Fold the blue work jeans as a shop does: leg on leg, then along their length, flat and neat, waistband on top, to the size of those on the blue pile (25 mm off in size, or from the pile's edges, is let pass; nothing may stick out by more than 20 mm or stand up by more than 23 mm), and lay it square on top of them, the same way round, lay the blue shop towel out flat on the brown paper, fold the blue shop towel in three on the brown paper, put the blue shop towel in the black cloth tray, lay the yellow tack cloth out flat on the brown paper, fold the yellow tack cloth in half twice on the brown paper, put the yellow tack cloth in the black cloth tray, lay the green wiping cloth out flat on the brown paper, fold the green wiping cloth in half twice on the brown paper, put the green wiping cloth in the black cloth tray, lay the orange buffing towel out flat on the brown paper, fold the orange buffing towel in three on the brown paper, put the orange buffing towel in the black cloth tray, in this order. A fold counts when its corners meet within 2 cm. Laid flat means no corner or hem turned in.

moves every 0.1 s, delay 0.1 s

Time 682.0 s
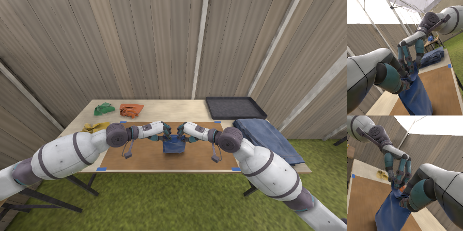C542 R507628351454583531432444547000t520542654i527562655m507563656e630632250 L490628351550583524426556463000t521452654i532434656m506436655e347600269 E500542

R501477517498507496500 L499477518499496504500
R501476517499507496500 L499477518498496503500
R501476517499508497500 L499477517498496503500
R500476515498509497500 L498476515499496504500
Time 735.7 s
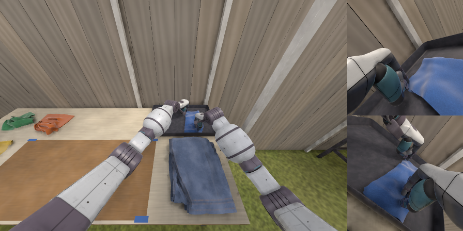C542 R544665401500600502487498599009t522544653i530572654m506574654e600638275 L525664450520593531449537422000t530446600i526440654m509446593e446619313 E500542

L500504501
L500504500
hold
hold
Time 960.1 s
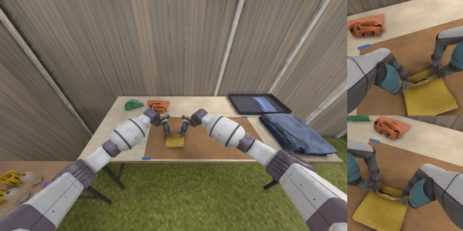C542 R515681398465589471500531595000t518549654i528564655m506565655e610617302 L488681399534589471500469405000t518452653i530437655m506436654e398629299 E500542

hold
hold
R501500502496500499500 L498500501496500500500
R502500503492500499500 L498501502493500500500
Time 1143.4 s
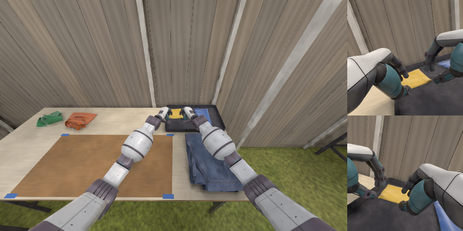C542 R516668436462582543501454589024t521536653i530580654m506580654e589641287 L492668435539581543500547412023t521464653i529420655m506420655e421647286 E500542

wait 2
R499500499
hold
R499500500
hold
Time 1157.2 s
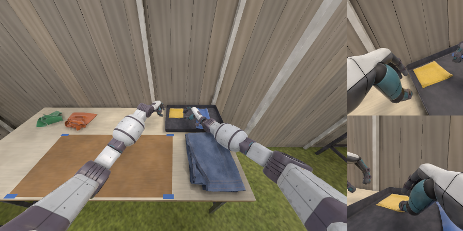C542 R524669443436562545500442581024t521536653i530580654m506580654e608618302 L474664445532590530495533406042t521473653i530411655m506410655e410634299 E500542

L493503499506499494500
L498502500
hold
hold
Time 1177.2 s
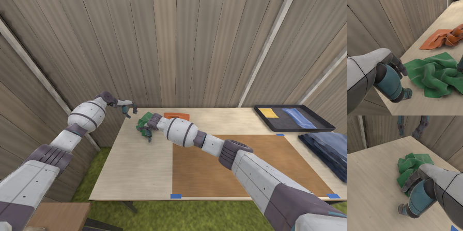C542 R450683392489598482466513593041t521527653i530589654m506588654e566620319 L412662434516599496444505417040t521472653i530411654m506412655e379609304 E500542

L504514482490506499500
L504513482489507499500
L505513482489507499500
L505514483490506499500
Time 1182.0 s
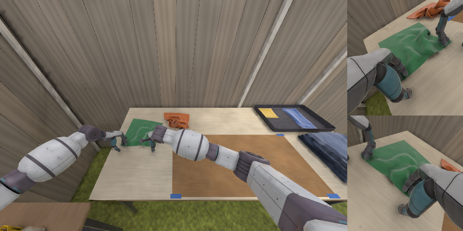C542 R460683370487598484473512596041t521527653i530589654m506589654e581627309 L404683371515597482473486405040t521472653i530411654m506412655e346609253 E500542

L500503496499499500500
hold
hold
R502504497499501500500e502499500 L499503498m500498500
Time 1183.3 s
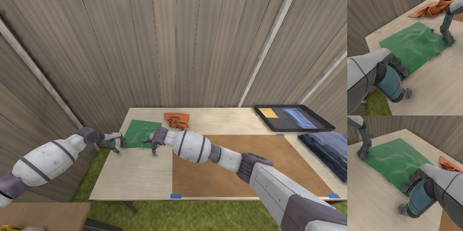C542 R462683367486598483476513596041t521527653i530589654m506588654e584627307 L404683368515597482476486404040t521472653i530411654m505412654e345608249 E500542

R500504499 B477494500
Lm500498502 B463491500
B453488500
Rm500503502 B449487500
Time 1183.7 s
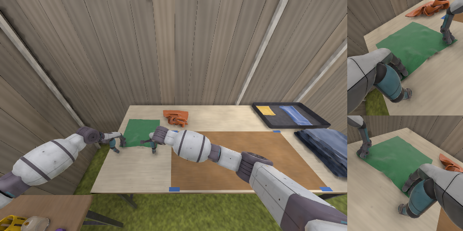C542 R462683367487598483476513596040t521527653i530589654m506587654e583627309 L404683368515597482476486404040t521472653i530411654m505412654e344607251 E500542

Rm500503502 Lm501498502 B454489500
B465492500
Rm500502501 B480495500
B494497500
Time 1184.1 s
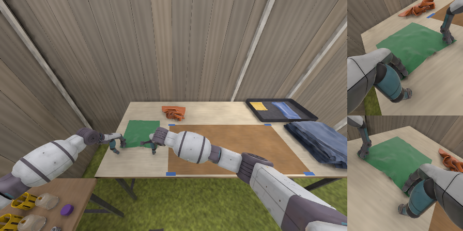C542 R462683368486598484476513596042t521527653i530589654m506589655e583628310 L403682369515597483476487404041t521472653i530411654m506410656e344608252 E500542

B501495500
Rm500501500 Lm500500499 B500489500
B497481500
Lm499495501 B494475500
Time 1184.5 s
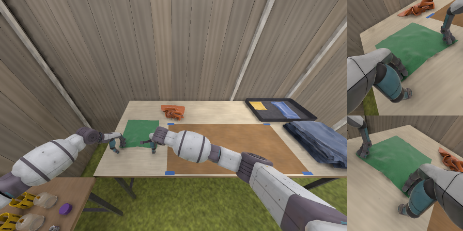C542 R462683367487598483476513596040t521527653i530589654m506586654e584627306 L404683368515597482476486404039t521472653i530411654m506415653e345607248 E500542

Rm499505502 L504501497m499494502 B493471501
B492468501
Rm499504502 B492467501
B493466501
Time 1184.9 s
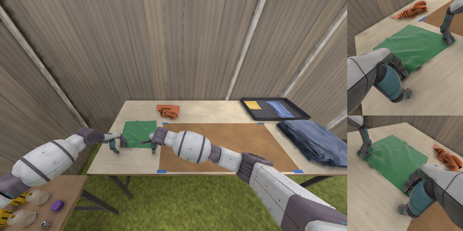C542 R462683367486598483476513596041t521527653i530589654m506588654e582628308 L404683368515597482476486404040t521472653i530411654m505411654e343607250 E500542

B493467501
B493469501
Lm501497501 B494473501
B495478501
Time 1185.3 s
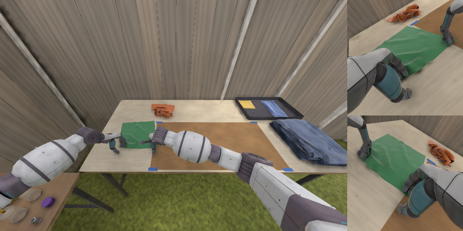C542 R461683367486598483476513596041t521527653i530589654m506589654e582627308 L403683368515597482476486404041t521472653i530411654m505411654e342607250 E500542

Lm501498501 B496483500
Lm500499501 B498490500
B500496500
hold
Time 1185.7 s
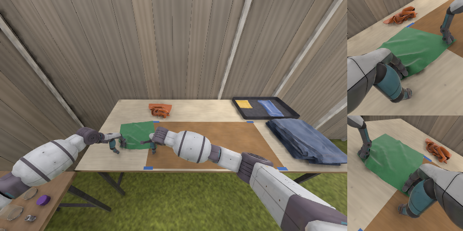C542 R461683367486598483476513596041t521527653i530589654m506589655e583627307 L403683368515597482476486404041t521472653i530411654m506410655e344607249 E500542

Lm500499501
hold
hold
R504501501500499500500 L506500491500500500500m499498501
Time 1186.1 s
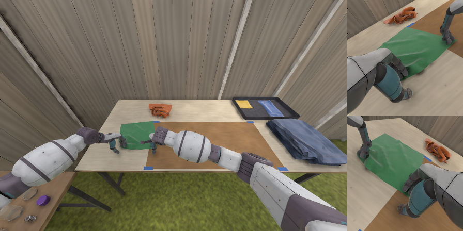C542 R462683367487598483476513596041t521527653i530589654m505588654e584627307 L404683368515597482476486404040t521472653i530411654m506411655e345607249 E500542

R507501502 L511500483500499500500
R509502502499499500500m500504502 L514501479
R510502501499498500500 L514501478
R510503501 L513502477499499500500m500501500
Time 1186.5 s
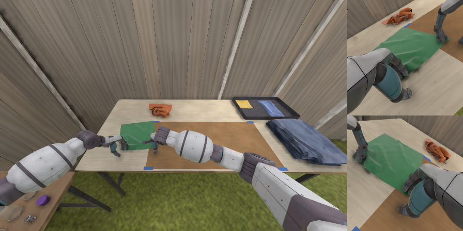C542 R465683368487598483474513596041t521527653i530589654m506589655e586627307 L408682361515597483477487404041t521472653i530411654m505410655e343606245 E500542

R510504501499499500500 L513502478
R510504501499499500500 L513502479m500501499
R510504502499498500500m499502500 L513502479499499499500
R510505502 L513502479
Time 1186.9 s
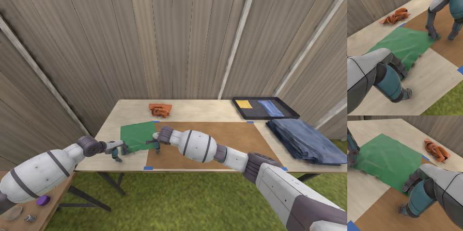C542 R468683368487598483472513595042t521527653i530589654m506589655e590626306 L414683351515597483478486403040t521472653i530411654m505411655e341604240 E500542

R511504502498499500500 L515502480
R514504503498498500500 L519501485499499500500
R517504505499498500500 L522501490
R518503506499498500500e515492499 L524501493500499500500
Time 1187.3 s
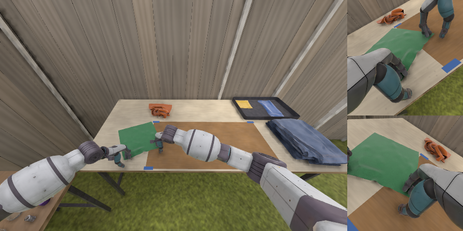C542 R474683369488598482469513594041t521527653i530589654m506588654e594625305 L421683344516597483479486403040t521472653i530411654m505412654e341604236 E500542

R518503506499498500500 L525501494
R518504506499498500500m500503502 L525501494
R517504506499498500500 L524501493499499500500
R518504506499498500500 L524501492m501500501
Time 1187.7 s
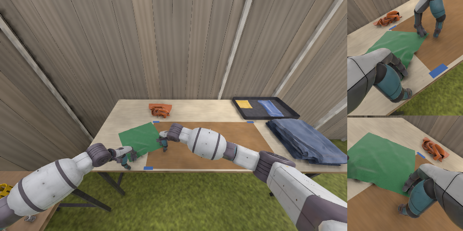C542 R481683371488598482466513593041t521527653i530589654m506588654e599622305 L432683341516597483481486403040t521472653i530411654m505412654e344611236 E500542

R518504506499498500500 L523501493
R518504507499498500500 L524501493500499500500
R519504507499498500500 L525501494
R518504508499498500500 L525501496m500498500
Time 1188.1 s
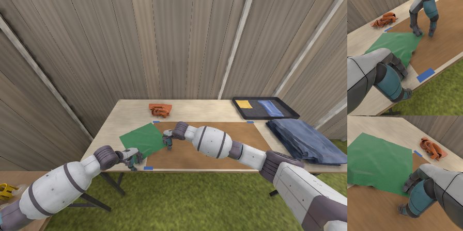C542 R488683374489598482462513592041t521527653i530589654m506588654e605619304 L442683338516597483482486403040t521472653i530411654m506413655e349618236 E500542

R518504509499498500500 L525501499
R518504509499498500500e511491501 L525501500
R518504509499498500500 L525501499
R518504509499498500500m499505502 L525501499m499499500
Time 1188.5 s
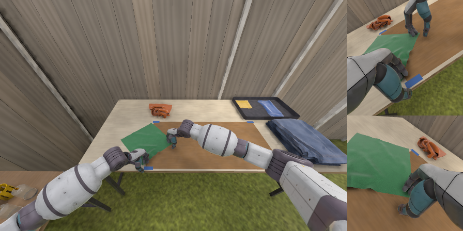C542 R495683377489598481459513590041t521527653i530589654m506588654e609616303 L453683336516597483482486403040t521472653i530411654m506412654e356625238 E500542

R518504509499498500500 L525500499m499499501
R518504509499498500500 L526501499
R518504509499498499500 L526501499m500499501
R518504509499498499500 L525501499
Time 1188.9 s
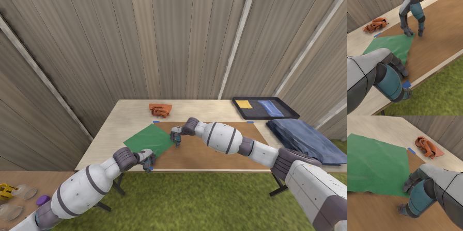C542 R502683381490598481456513589041t521527653i530589654m506588654e613613303 L464683336516597483482486403040t521472653i530411654m505412654e364633241 E500542

R517504509499498500500m500505502 L524502499
R516504508 L525502500
R516504507499499500500m500506502 L526501500m500498501
R516504507499498500500 L526501499e518511509
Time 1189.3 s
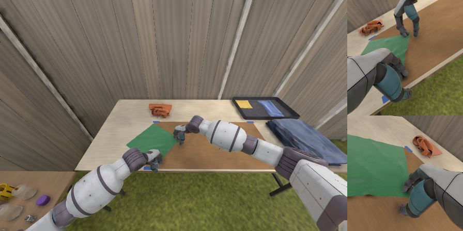C542 R509683384491598481454513588041t521527653i530589654m506588654e616611302 L475683335516597483482486403040t521472653i530411654m506412654e372640244 E500542

R515505507499498500500m499505502 L525502499
R515505507499498500500 L525502500
R515505507 L524501500
R515505507498499499500 L525501500m500497501
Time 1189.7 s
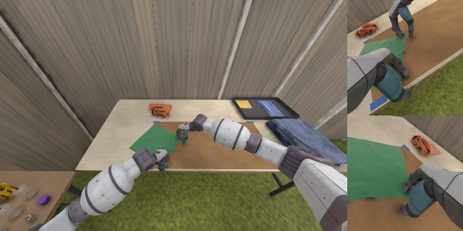C542 R515683387491598481451512586041t521527653i530589654m506589654e619609302 L486683335516597483482486403040t521472653i530411654m506412654e381645248 E500542

R515505507498498499500 L526501501
R515505507499498500500 L526501501
R515505507499498500500 L526502501
R515505507m498504502 L525502501m501498500
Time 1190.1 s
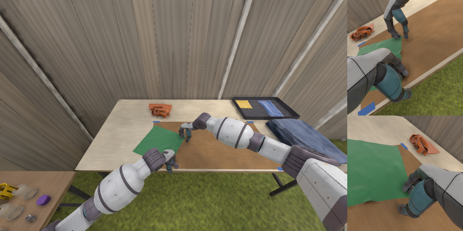C542 R520683390492598480448513585041t521527653i530589654m506589654e621607302 L497683335516597483482486403040t521472653i530411654m506411655e390650251 E500542

R514505507499499499500 L523501500
R509505505 L514501500
Rm499504502 L505501501
hold
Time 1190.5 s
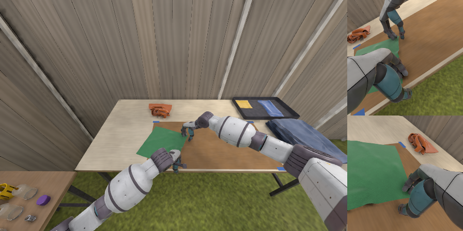C542 R524683392492598480447513584041t521527653i530589654m505588654e622606301 L505683335516597483482486403041t521472653i530411654m506411654e398653253 E500542

hold
R506505501498499500500m500505502e502497502 L509501500m499499501
R510505502 L519501500m499500501e514504507
R513505504499499500500 L524501501
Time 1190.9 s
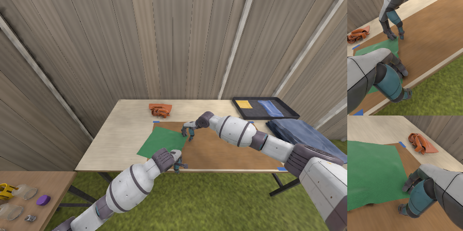C542 R526683392493598480446513583041t521527653i530589654m505588654e623605302 L508683334517597483482486403041t521472653i530411654m506411654e400653254 E500542

R513505504499499500500 L523501502
R512505503499498500500m500504502 L522501500
R511505503 L521501499
R511505504499499499500 L522501500
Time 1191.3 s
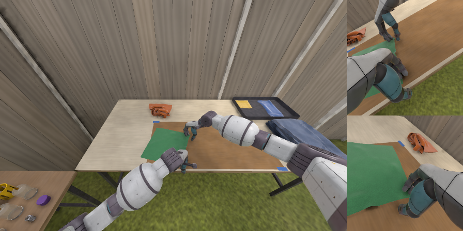C542 R530683394493598480444512582041t521527653i530589654m506589655e624604301 L517683335516597483482486403040t521472653i530411654m506412655e408656257 E500542

R511505504498499499500 L523501501
R512505504498499500500 L523501501
R512505504499499500500m499503502 L522501501
R512505503499499499500 L521501500e516502507
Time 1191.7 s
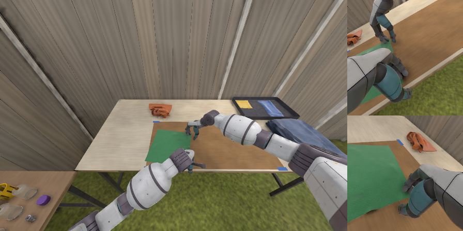C542 R534683395493598480442513581041t521527653i530589654m506589655e625603301 L527683334516597483482486403040t521472653i530411654m506412655e417658259 E500542

R513505503499499499500 L522501500
R514505502 L522501501
R515505501498499500500m499503501 L522501501m500498500
R515505500 L522501500
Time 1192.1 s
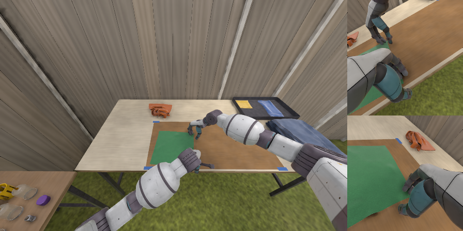C542 R539683396494598480441513580041t521527653i530589654m506589655e627602300 L536683334516597483482486403040t521472653i530411654m506412655e425659262 E500542

R515505500 L522501499
R515505500499499499500 L522501500
R514505500 L520501500m501499501
R509505500 L513501501
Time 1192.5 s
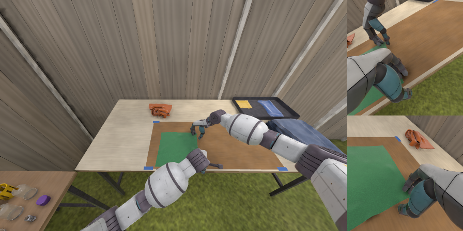C542 R545683396494598480439513579041t521527653i530589654m506589655e629601298 L545683334516597483482486403041t521472653i530411654m506411654e434659263 E500542

hold
R502505500
Rm499502501
R502502500 L500499500m499499500
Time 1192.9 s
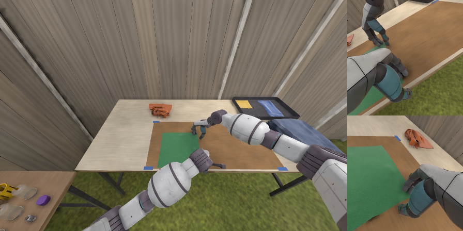C542 R546683397494598480439513578041t521527653i530589654m506589654e629601298 L548683334516597483482486403040t521472653i530411654m507411655e437659264 E500542

R503491499500501500500e506493500 L498487500500500500500e497498505
R503478497501502501500m500501501 L494475501502500500500m499500500
R503472493505504503500m501499500 L484473502506500500500m500501500
R505479486508506504500m501498499 L474479501510500500500
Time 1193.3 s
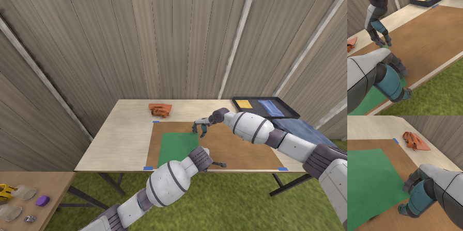C542 R547676395493598482441510580042t521527653i530589654m505591655e632598296 L545675334517598486482489402041t521472653i530411654m506411655e435659265 E500542

R506482482510507505500 L470482500512500500500
R505481483511507506500 L469482501512500500500e465496494
R506483484510507506500 L469483502511500501500
R505485483509507505500 L468485502511500501500
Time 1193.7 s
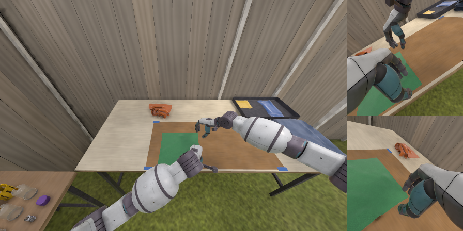C542 R549668389485599499450493586041t521527653i530589654m506589654e643596284 L532667336517599503482506402040t521472653i530411654m506411655e422658263 E500542

R503488480508507504500 L467489502509500499500
R501493476507507503500 L465494502507500499500e461491487
R501496475506507503500 L463496503506499499500
R501496476506507503500 L463495504506499498500
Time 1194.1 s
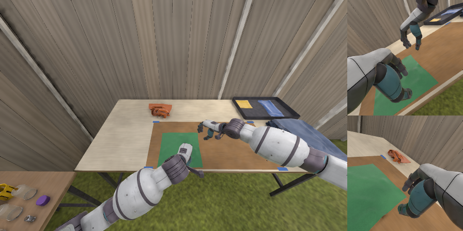C542 R550662381480597512460480590041t521527653i530589654m506589654e650595271 L518662337518597516482519403040t521472653i530411654m506411655e406655258 E500542

R501498476505508503500 L464496503506499498500e460486483
R501497476505508503500 L465496503506499498500
R502497476506507502500 L465496503506500498500
R502497475506507502500e505506471 L464497502506500499500
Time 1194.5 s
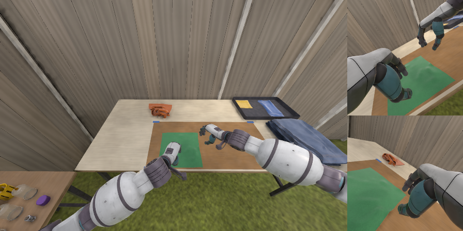C542 R550660371477595523472471591041t521527653i530589654m506589654e653599258 L502659339521595525485528405040t521472653i530411654m506411655e389649251 E500542

R501497475506507503500 L464496502507499499500
R501497476506507503500 L464496503507499498500e464478480
R502498476506508502500 L464497503506499498500
R501497478505507502500 L466497503506499499500
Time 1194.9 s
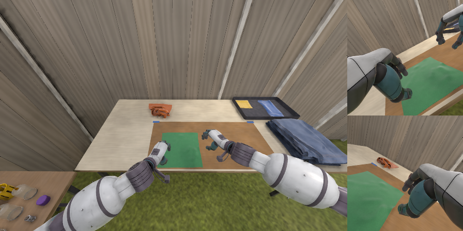C542 R551658361476591534483462591041t521527653i530589654m506589654e655601245 L486657341523591534486538409040t521472653i530411654m506411655e372640242 E500542

R500498486503504501500 L479498502
R500501495501502500500 L493500501501500500500
R501502501
hold
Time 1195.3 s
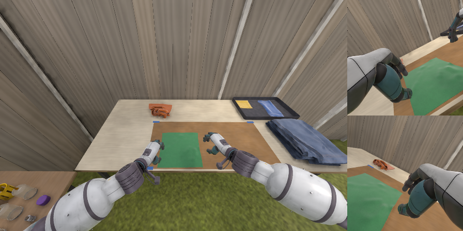C542 R551657356477589539488458590041t521527653i530589654m506589654e655604237 L479656342523589538486542410040t521472653i530411654m506411655e364634237 E500542

hold
hold
L500500499
R500500498 L500500499
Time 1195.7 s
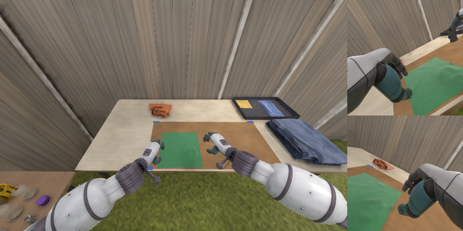C542 R551657356477589539488458590041t521527653i530589654m506589654e655604237 L479656342523589538487542410040t521472653i530411654m506411655e364634237 E500542

hold
hold
hold
B499500500
B492495499
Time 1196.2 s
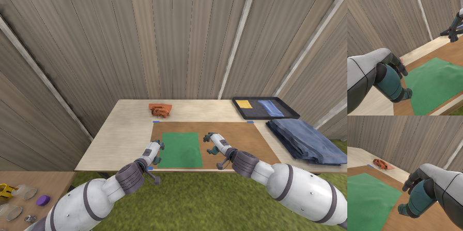C542 R551657356477589539488458590041t521527653i530589654m506589654e655604237 L479656342523589538487542410040t521472653i530411654m506411655e364634237 E500542

B479487499
B468480499
B464477499
B470481498
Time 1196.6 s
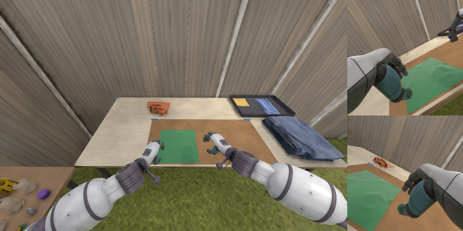C542 R551657355477590538488458590041t521527653i530589654m506589654e654604238 L479656341523590538487542410040t521472653i530411654m506411655e363634238 E500542

B483489499
hold
L495505508499500499500
hold
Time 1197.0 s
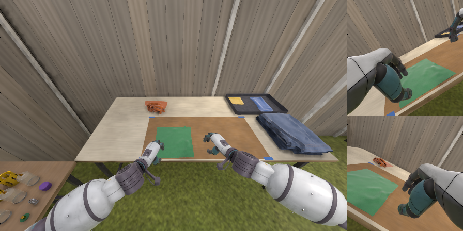C542 R551657356477589539489458590041t521527653i530589654m506589654e655604237 L479656342523589539487542410040t521472653i530411654m506411655e364634237 E500542

hold
hold
hold
hold
